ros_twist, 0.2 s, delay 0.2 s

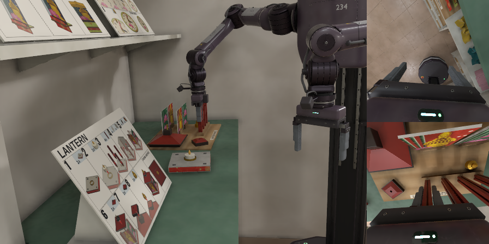R 215 -578 89, 0 0 -100, -84 -54 0, 21. L 503 144 160, 0 0 -100, 0 -100 0, 110. Base. Camera 1336 541 479, -65 -72 -25, -73 68 -7

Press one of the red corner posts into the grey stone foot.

right_twist: {linear: {x: -0.002, y: -0.001, z: 0.040}, angular: {x: 0.00, y: 0.00, z: 0.00}}
right_gripper: {position: 0.000}
left_twist: {linear: {x: 0.000, y: 0.000, z: 0.000}, angular: {x: 0.00, y: 0.00, z: 0.00}}
left_gripper: {position: 0.110}
cmd_vel: {linear: {x: 0.000, y: 0.000}, angular: {z: 0.00}}
